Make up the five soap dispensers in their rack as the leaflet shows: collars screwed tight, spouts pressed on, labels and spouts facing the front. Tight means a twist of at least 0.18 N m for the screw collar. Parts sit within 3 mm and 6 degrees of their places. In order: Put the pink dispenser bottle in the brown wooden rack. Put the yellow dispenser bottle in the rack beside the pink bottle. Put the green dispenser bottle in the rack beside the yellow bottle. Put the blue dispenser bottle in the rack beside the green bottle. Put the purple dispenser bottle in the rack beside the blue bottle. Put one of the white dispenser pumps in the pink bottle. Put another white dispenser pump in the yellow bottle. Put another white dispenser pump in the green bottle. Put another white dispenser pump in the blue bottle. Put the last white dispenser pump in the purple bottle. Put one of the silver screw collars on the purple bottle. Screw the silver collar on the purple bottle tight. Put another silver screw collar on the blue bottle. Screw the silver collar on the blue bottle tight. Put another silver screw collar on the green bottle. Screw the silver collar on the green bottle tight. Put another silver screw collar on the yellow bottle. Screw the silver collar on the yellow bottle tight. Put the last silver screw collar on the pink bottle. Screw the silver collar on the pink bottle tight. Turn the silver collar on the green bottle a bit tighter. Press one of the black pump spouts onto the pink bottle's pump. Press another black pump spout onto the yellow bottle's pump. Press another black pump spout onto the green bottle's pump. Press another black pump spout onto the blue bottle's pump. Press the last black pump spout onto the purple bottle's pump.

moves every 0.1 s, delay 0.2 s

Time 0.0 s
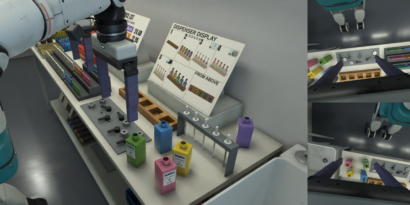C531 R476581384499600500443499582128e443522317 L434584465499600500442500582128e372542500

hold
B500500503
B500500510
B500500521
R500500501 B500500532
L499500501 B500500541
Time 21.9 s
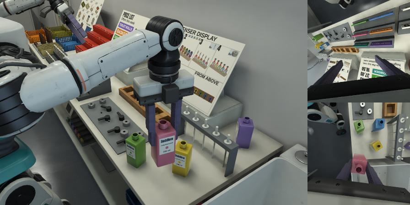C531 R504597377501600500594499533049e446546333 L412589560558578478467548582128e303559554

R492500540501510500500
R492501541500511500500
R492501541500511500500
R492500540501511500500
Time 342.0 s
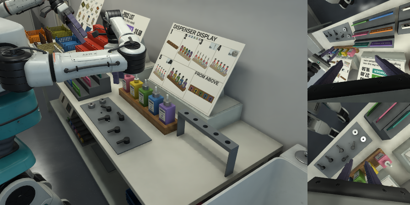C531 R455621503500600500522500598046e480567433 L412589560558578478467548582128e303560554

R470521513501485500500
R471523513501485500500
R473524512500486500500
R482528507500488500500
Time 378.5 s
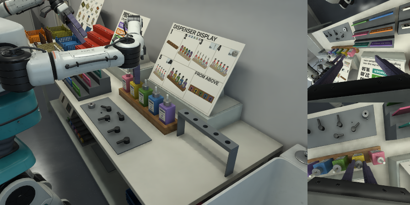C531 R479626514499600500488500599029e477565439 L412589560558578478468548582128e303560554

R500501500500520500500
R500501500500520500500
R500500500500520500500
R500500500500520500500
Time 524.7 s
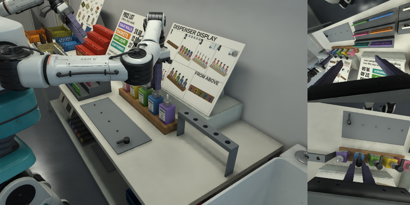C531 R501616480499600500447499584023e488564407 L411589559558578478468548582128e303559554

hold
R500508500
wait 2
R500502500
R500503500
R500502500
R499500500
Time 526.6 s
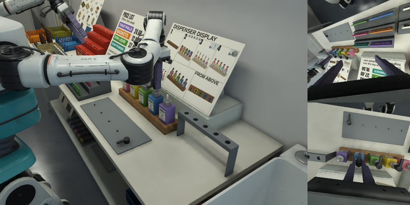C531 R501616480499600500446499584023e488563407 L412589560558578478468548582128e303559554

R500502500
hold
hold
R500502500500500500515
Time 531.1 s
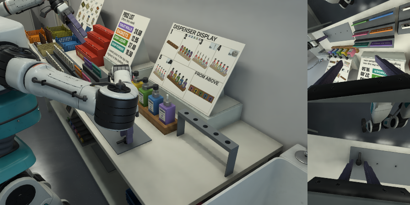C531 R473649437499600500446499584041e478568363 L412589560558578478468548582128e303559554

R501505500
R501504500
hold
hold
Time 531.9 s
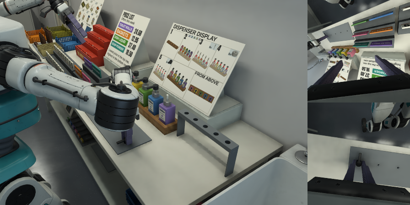C531 R473652437499600500446499584023e479569363 L412589560558578478468548582128e303559554

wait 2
R500493500
R500485501
R501476501
R503470501
R510468506
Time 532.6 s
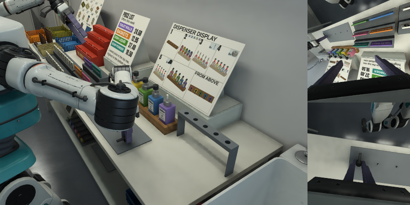C531 R473647437499600500446499584023e478568362 L412589560558578478468548582128e303559554

R517470510
R522472514e508495512
R524474516
R524474516
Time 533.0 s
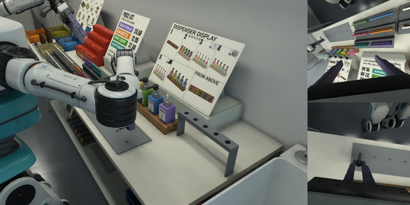C531 R478633440499600500446499584023e480565365 L412589560558578478468548582128e303559554

R524475515
R524474515501501499500
R525474515
R525475515
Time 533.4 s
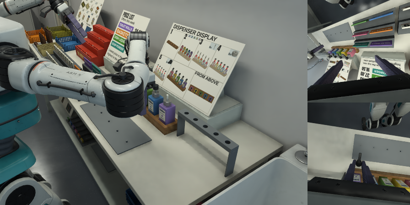C531 R489622447499600500446499584023e483564373 L412589560558578478467548582128e303559554

R526477517
R527484518
R529490520
R528496520500501499500
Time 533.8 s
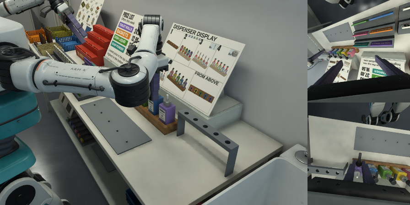C531 R501611454499600501446499584023e486562384 L412589560558578478467548582128e303559554

R524501518
R515507511
R506510504
hold
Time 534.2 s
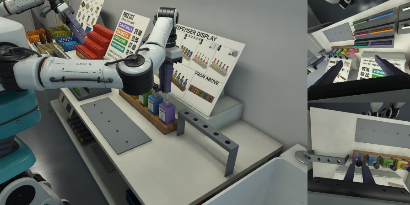C531 R512610462499600500447499585023e488562393 L412589560558578478467548582128e303559554

hold
R500500500
hold
R500501500
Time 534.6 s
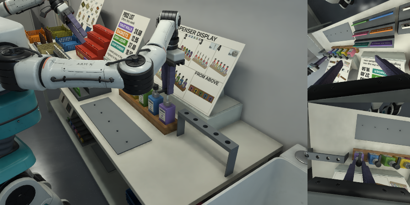C531 R512612463500600501447499585023e488563393 L412589560558578478468548582128e303559554

R500502500
R501503500
R501504500500500501500
R500504501
R500504501
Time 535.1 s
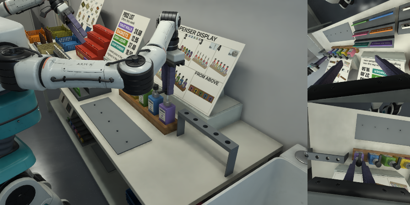C531 R513613463499600501447499585023e488563393 L412589560558578478468548582128e303559554

R500504500
R500505500
R500505500
R500505500
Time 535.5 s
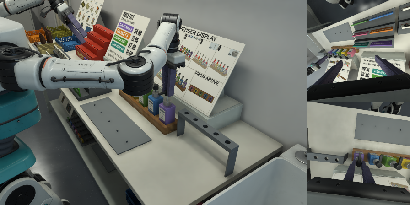C531 R513615463499600501447499585023e488564393 L412589560558578478468548582128e303559554

R500504500
R500504500
R500505500
R500500500
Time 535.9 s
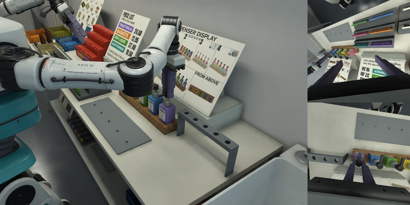C531 R513616463499600501447499585023e488564393 L412589560558578478468548582128e303559554

hold
hold
hold
hold
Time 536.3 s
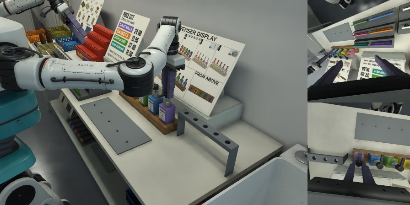C531 R513617463499600501447499585023e488564393 L412589560558578478468548582128e303559554

hold
hold
R500503500
R500506500
R500508500
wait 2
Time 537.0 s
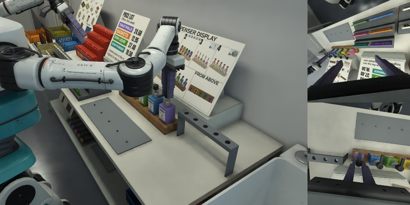C531 R512617463499600501447499585023e488564393 L411589559558578478468548582128e303559554

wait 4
R501502500
R500503499
R500502499
R500500499
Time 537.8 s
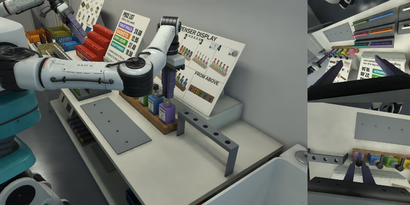C531 R513617463499600501447499585023e488564393 L412589560558578478468548582128e303560554

R500498500
R500497500
R500497500
R500498500499500500500
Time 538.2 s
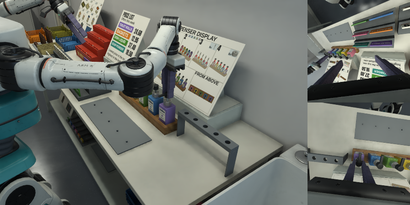C531 R513616463499600501447499585023e488564393 L412589560558578478468548582128e303559554

hold
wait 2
R500501500
hold
R500502500
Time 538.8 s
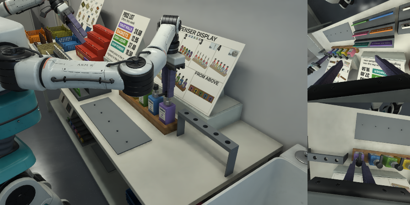C531 R513616463499600500447499585023e488564393 L412589560558578478468548582128e303559554

hold
R500502500
hold
R500501499
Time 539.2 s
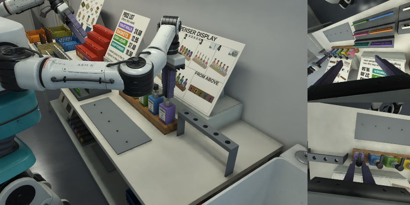C531 R513616463499600500447499585023e488564393 L412589560558578478468548582128e303559554

hold
hold
R500501500500500500517
hold
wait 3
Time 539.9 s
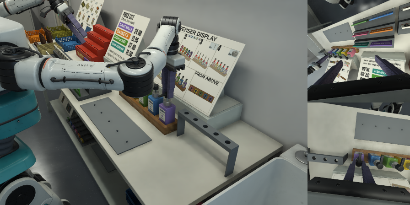C531 R513617463499600501447499585040e488564393 L412589560558578478468548582128e303559554

hold
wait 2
R500494500
R500487500500500500503
R500479500
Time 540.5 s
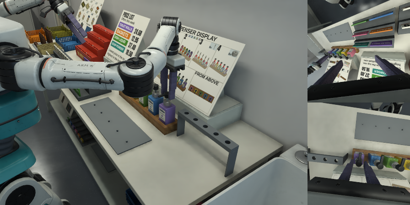C531 R513616463499600500447499585040e488564393 L412589560558578478468548582128e303559554

R499473500500500500513
R494470501
R487471501500500500528e500486503
R480476501e499482498
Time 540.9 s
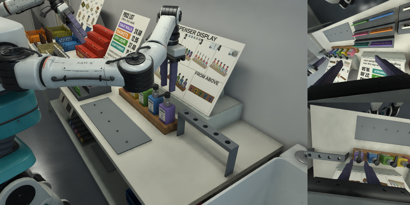C531 R512605463499600501447499585053e488561395 L412589560558578478468548582128e303559554

R475480501499500500518e498481496
R473482501e498481497
R472482501500500500518e498483497
R472482501e497483497
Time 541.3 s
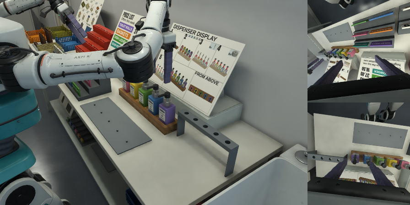C531 R501595464500600500447500585089e487552393 L412589560558578477468548582128e303559554

R473482501500499501515e496482499
R475483502e497485501
R478485501500500501505e497487502
R484489500e497489501
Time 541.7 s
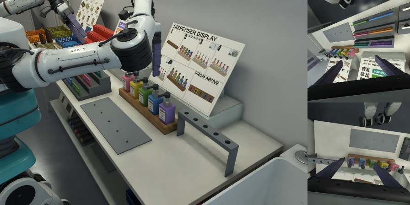C531 R489587464500600500446500584123e486545393 L412589560558578478468548582128e303559554

R490494500500500500500e498492501
R495497501
hold
R500500500
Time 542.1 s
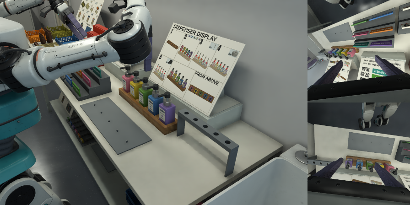C531 R484584464500600500447500585128e485541393 L412589560558578478468548582128e303559554

hold
R501501500500500500494
R504504500
R509507499500499500480
R515511499500498500500
